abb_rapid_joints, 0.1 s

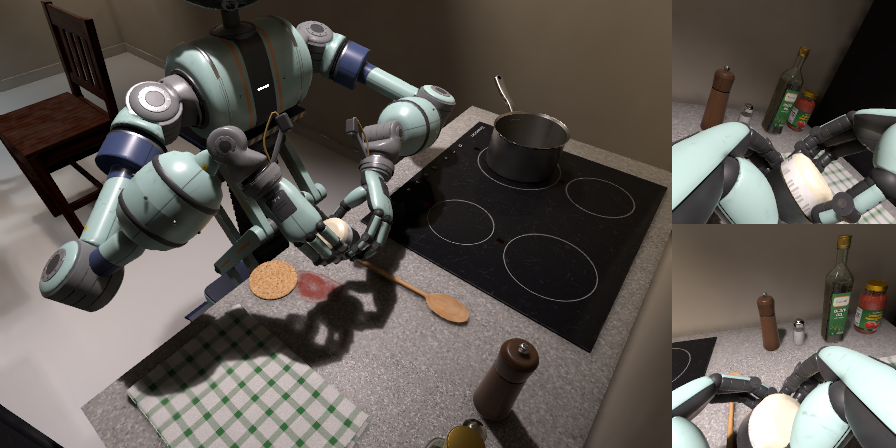R joints 57 55 -33 134 61 -93 97, 489 -183 1078, 14 56 -82, 91 -40 -12, 55, tips 15 12 124, 22 82 126, 4 82 125, -12 76 122. L joints 70 21 -71 110 -131 47 -85, 493 -164 1052, -21 -81 -56, -97 26 -2, 55, tips 16 -13 125, 21 -84 125, 4 -84 125, -12 -77 122. Torso joints 379. Camera 817 -528 1560, -49 53 -69, 75 66 -2
T_ROB_R: MoveAbsJ [56.5,54.7,-33.5,133.8,61.0,-92.7,97.4], vmax, fine, tool0;
T_ROB_R: g_MoveTo 54.6;
T_ROB_R: Set_thumb [15.2,12.2,124.4];
T_ROB_R: Set_index [21.6,81.6,125.6];
T_ROB_R: Set_middle [4.0,81.9,125.3];
T_ROB_R: Set_ring [-12.2,76.3,121.6];
T_ROB_L: MoveAbsJ [70.5,21.2,-70.8,110.0,-130.6,47.2,-84.8], vmax, fine, tool0;
T_ROB_L: g_MoveTo 55.5;
T_ROB_L: Set_thumb [15.7,-13.2,124.5];
T_ROB_L: Set_index [20.6,-83.6,125.5];
T_ROB_L: Set_middle [4.0,-83.6,125.4];
T_ROB_L: Set_ring [-12.2,-76.7,121.6];
Set_torso [379.2];

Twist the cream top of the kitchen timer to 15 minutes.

T_ROB_R: MoveAbsJ [67.1,49.9,-41.4,128.8,66.6,-107.2,118.7], vmax, fine, tool0;
T_ROB_R: g_MoveTo 39.4;
T_ROB_R: Set_thumb [17.1,39.3,119.4];
T_ROB_R: Set_index [20.3,64.9,123.4];
T_ROB_R: Set_middle [4.6,73.0,124.1];
T_ROB_R: Set_ring [-12.2,76.1,121.6];
T_ROB_L: MoveAbsJ [70.6,21.2,-70.7,110.2,-130.5,47.3,-84.7], vmax, fine, tool0;
T_ROB_L: g_MoveTo 40.9;
T_ROB_L: Set_thumb [14.7,-20.2,123.5];
T_ROB_L: Set_index [20.6,-77.6,124.5];
T_ROB_L: Set_middle [4.0,-78.6,124.4];
T_ROB_L: Set_ring [-12.3,-76.5,121.5];
Set_torso [377.9];
